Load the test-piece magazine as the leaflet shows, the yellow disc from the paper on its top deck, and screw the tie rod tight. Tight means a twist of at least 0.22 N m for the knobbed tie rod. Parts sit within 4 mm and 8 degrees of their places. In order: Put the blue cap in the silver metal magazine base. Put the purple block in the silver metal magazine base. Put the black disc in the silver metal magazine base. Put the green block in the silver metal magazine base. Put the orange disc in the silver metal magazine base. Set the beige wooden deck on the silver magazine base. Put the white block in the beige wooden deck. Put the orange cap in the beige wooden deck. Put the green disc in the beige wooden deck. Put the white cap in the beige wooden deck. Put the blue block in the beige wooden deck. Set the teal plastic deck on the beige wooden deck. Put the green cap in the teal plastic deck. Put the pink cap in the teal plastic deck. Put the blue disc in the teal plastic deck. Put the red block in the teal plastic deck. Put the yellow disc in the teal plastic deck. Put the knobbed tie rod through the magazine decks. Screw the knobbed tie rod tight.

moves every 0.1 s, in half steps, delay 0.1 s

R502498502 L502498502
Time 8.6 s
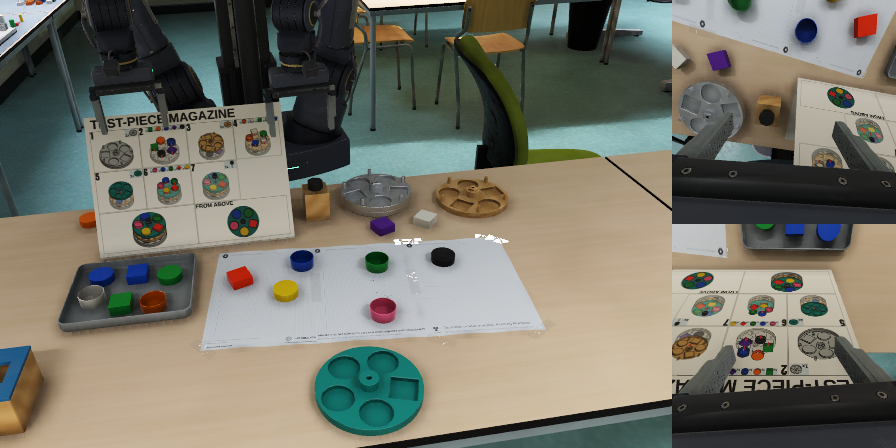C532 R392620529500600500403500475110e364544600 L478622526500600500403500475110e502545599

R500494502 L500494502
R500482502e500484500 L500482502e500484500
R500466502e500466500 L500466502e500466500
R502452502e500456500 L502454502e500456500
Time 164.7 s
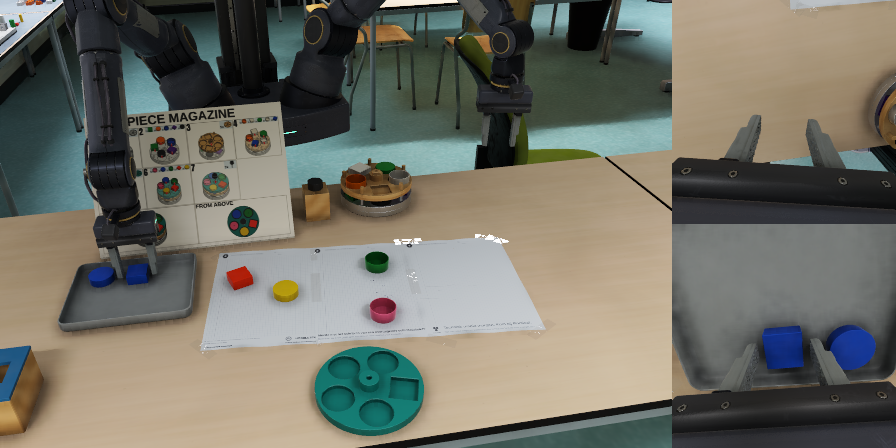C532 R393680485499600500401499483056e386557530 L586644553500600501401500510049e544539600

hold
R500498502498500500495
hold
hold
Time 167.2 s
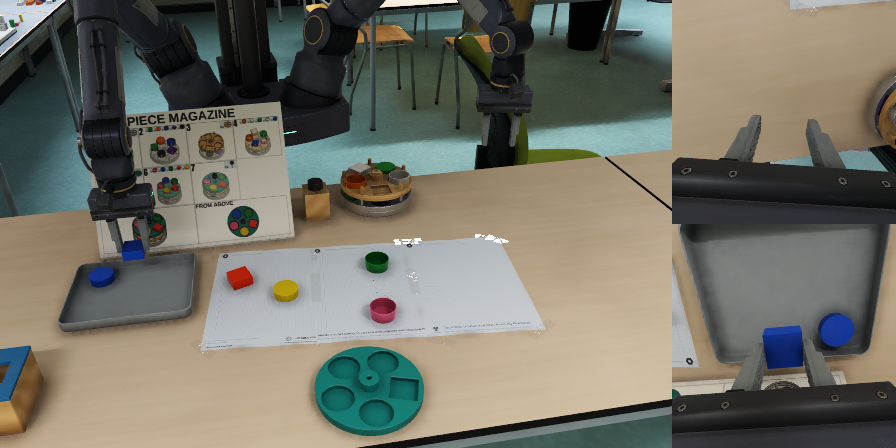C532 R395664485499600499401499483039e386546537 L585644553500600501400500510049e544539600

R578472499
R585482503
R585486503
R587486503500500498500
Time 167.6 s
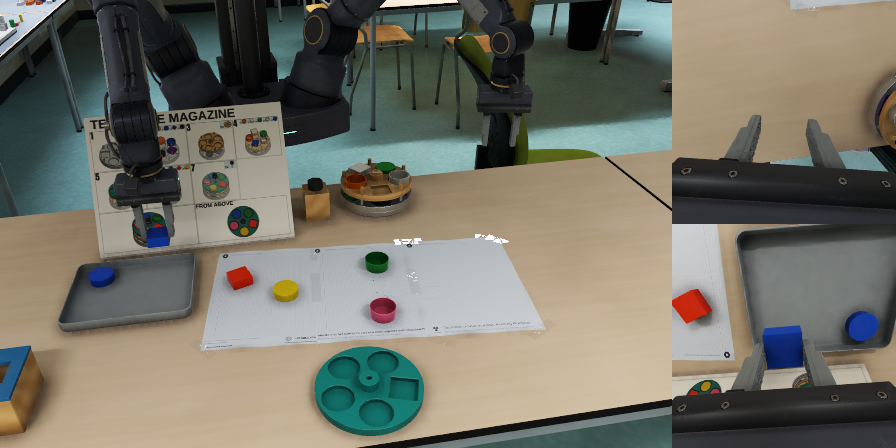C532 R410657485499600499401499483039e394543539 L586644553500600501400500510049e544539600

R590488508
R587488512
R584492517
R582492519
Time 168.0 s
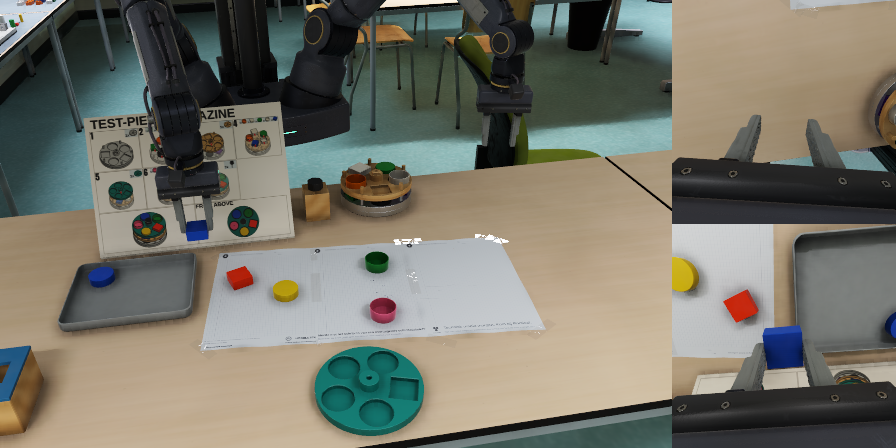C532 R430655487499600499401499483039e404543540 L586644553500600501401500510049e544539600

R585496523
R586498528
R585498532
R583496535
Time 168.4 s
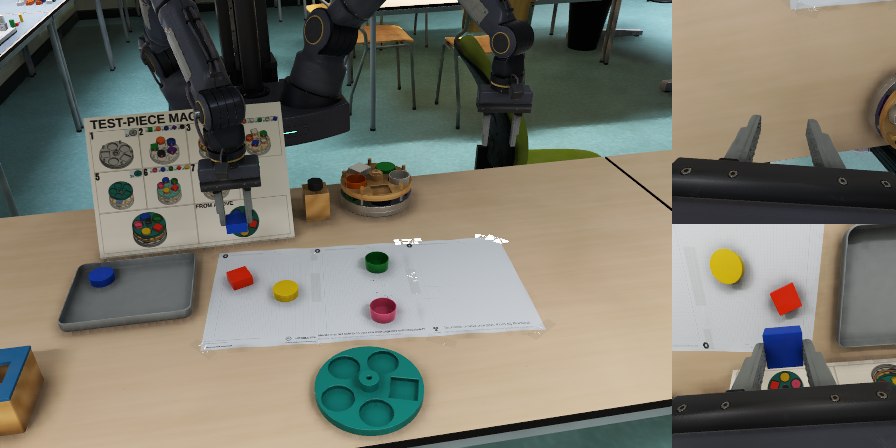C532 R448654491499600499401499483039e415544542 L586644553500600501401500510049e544539600

R578496536
R574496537500502500500
R575496542
R575496542
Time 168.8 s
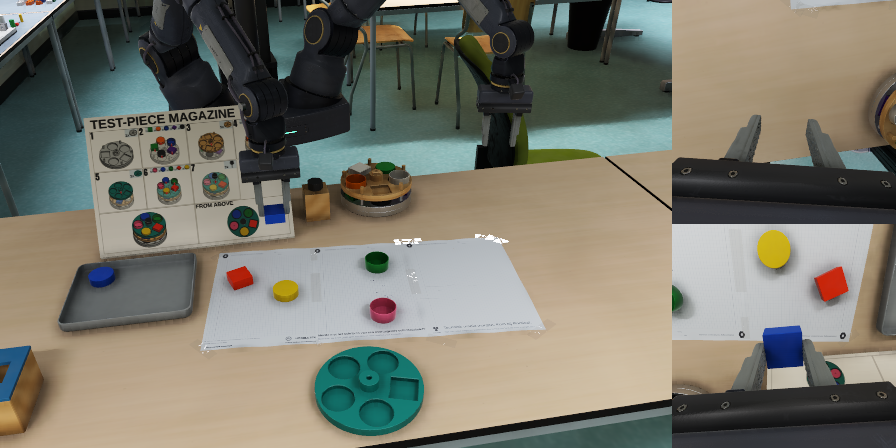C532 R466654499499600499401499484039e426545546 L586644553500600501401499510049e544539600

R576496548e540510516
R573496552
R572496549
R570496545
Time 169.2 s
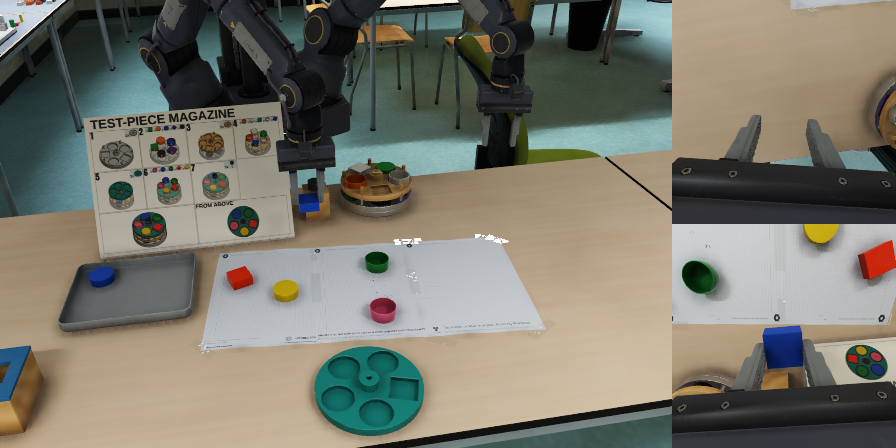C532 R482653509499600499401499484039e434547550 L586644553500600501400499510049e544539600

R570496545
R573496552
R573496554
R569496553
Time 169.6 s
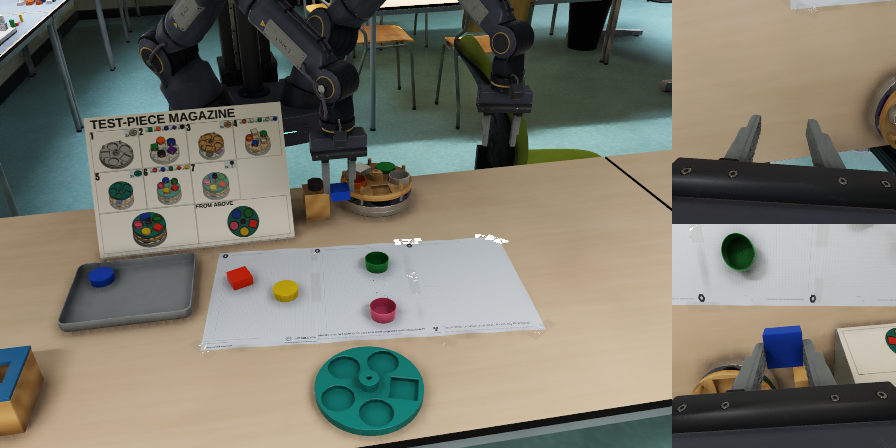C532 R498653519499600499401499484039e444550556 L586644553500600501401499510049e544539600

R560500555
R557502563
R547502569
R537506571
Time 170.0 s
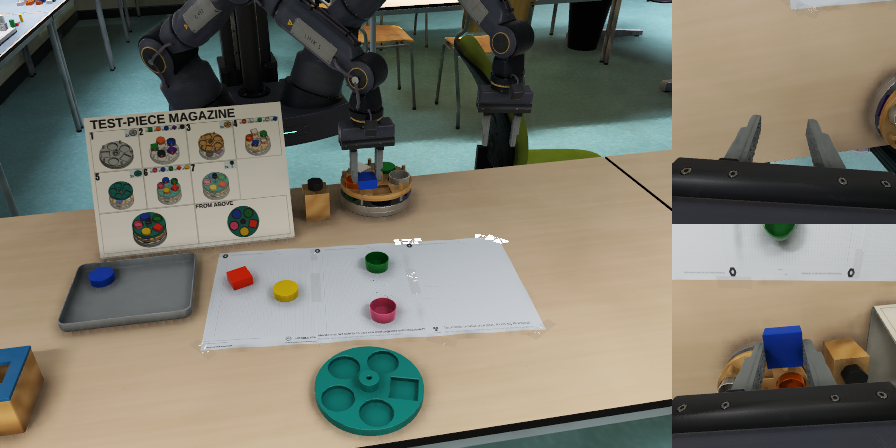C532 R512653531499600499401499484039e452553563 L586644553500600501401499510049e544539600

R523510570
R517514567
R511526547
R507538528
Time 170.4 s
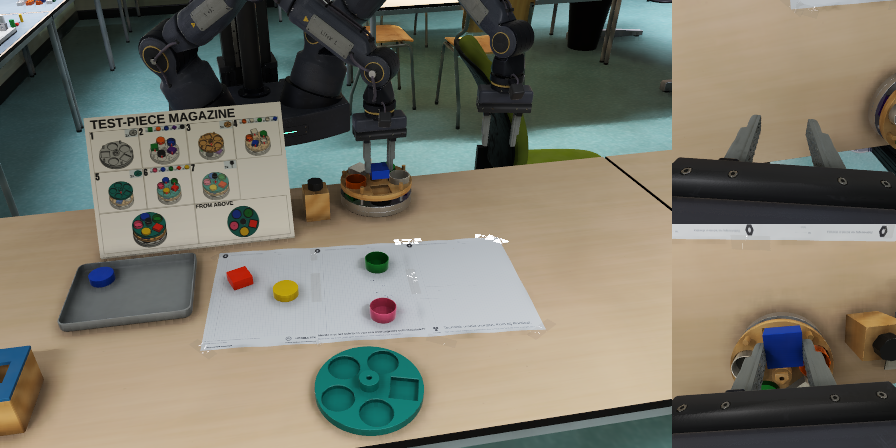C532 R518655546499600499401499484039e457553570 L586644553500600501401499510049e544539600

R504538511
R501534506
R498524502
R496514501
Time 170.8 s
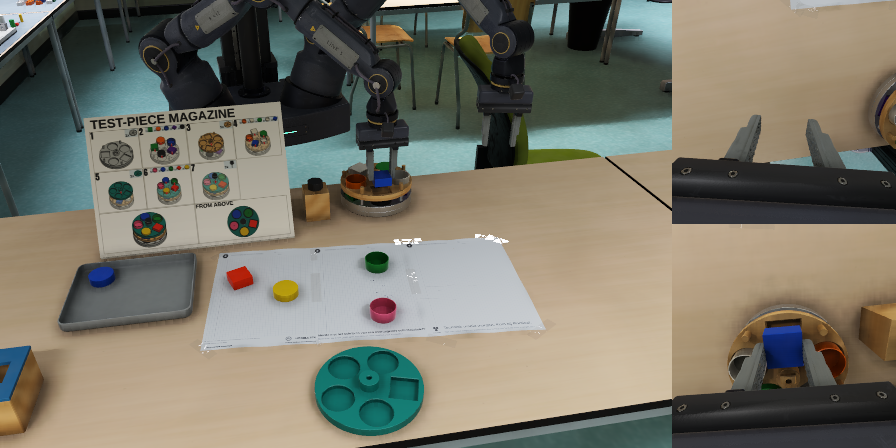C532 R520663549499600499401499484039e460557571 L586644553500600501401499510049e544539600

R496506499
hold
R498498502
hold
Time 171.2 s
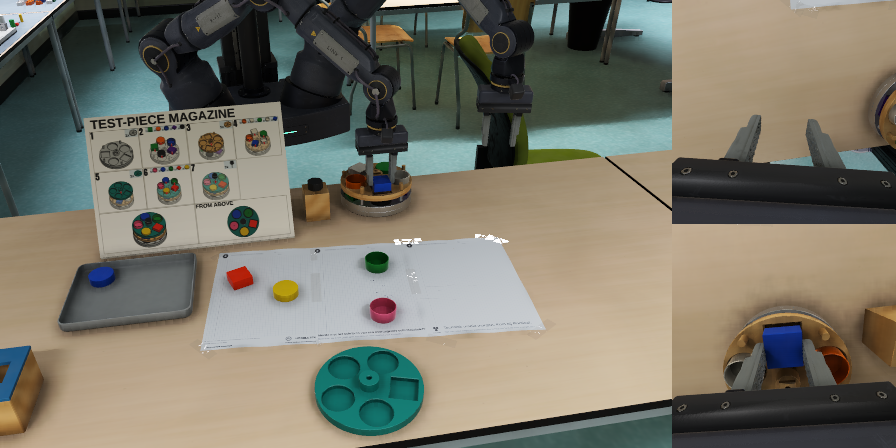C532 R519665549499600499401499484039e461559571 L586644553500600501401499510049e544539600

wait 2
R498500500500502500500
R498504500
R498506500
R498504500500502500500
hold
